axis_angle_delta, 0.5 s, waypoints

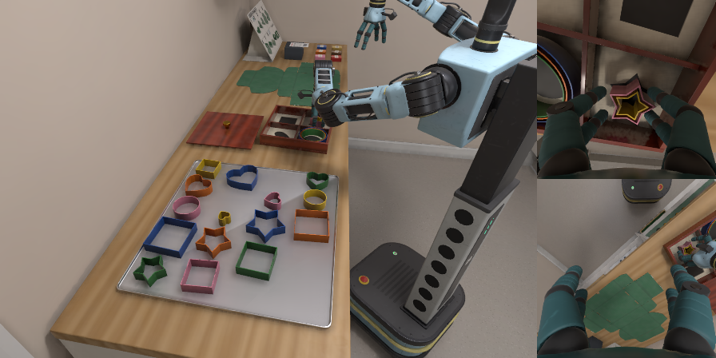R 540 -181 1161, 0 0 -100, 0 100 0, 112, tips 19 -66 131, 19 66 131, -19 66 131, -19 -66 131. L 551 80 889, 0 0 -100, 75 -66 0, 52, tips 18 35 131, 19 -34 131, -19 -34 131, -19 34 131. Base. Camera -300 1040 1589, 61 -49 -63, -63 -77 0

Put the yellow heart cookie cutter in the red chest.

right position: 0.0 0.0 0.0
left position: 0.0 0.2 3.9; gripper: 5.0; thumb: 0.0 -0.2 0.0; index: 0.0 0.3 0.0; middle: 0.0 0.3 0.0; ring: 0.0 -0.3 0.0
base: 0.0 0.0 0.0
